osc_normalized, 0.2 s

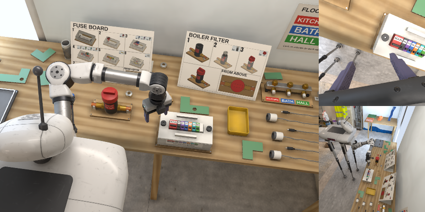R 586 -255 1067, 0 0 -100, 56 -83 0, 77. Base. Camera -155 -299 2237, 56 3 -83, 12 -99 5

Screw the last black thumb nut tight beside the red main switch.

[-0.004, 0.003, 0.003, 0.000, 0.000, 0.000, -0.40, 0.000, 0.000, 0.000]
